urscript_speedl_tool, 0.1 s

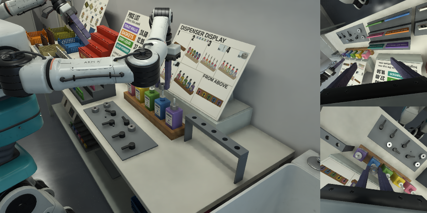R 7 446 916, 1 100 0, -87 0 49, 31. L -356 355 1237, 59 77 -22, -32 48 81, 128. Base. Camera 1445, 0 51 86, 100 0 0

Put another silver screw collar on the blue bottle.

speedl(in_tool([0.004, -0.003, 0.020, -0.04, 0.02, -0.01]), a=5) # right
rq_move(213) # right
speedl(in_tool([0.000, 0.000, 0.000, 0.00, 0.00, 0.00]), a=5) # left
rq_move(0) # left
set_base([0.000, 0.000, 0.00])
